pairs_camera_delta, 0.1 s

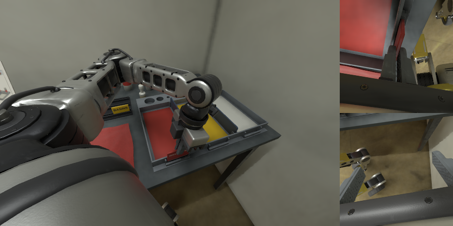R 354 99 160, -25 29 92, 89 -30 33, 110. L 30 115 366, -19 78 60, 34 63 -70, 4. Base. Head 42 42. Camera 1227, 0 -74 -67

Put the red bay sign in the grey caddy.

R: position x=+0 y=+0 z=+0 | L: position x=-1 y=+3 z=+2 grip=-4 | base forward=+0 left=+0 turn_left=+0.0
